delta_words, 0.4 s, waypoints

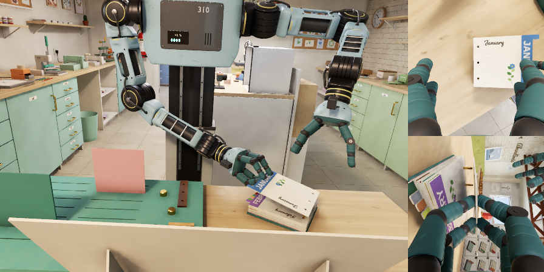R 188 364 709, 73 13 -67, 11 -99 -7, 0, tips 18 -5 130, 19 6 130, -19 7 130, -19 -4 131. L 306 261 637, -23 91 -36, -84 0 54, 112, tips 18 66 131, 19 -66 131, -19 -66 131, -19 66 131. Base. Camera 441, 1 33 94, 100 -4 0

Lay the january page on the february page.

R down 6 tipaway 0t500518489i500467475m500468476r500532477 L right 0 tipaway 0t500500500i500500500m500500500r500500500 B500501500
